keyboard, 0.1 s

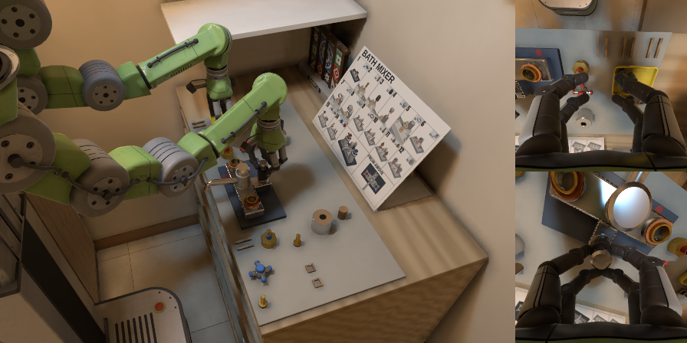R 26 801 793, -1 100 0, -72 0 69, 24, tips 19 -20 146, 18 20 146, -18 5 141, -18 -5 142. L -113 771 973, 0 100 0, -33 0 95, 37, tips 19 26 147, 18 -26 146, -18 -26 147, -18 26 147. Base. Camera 896, 0 72 69, 100 0 0

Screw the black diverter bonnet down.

R> d2 s4 e12 x15 thumb 0 -2 1 index 0 2 2 middle 0 2 2 ring 0 -2 2
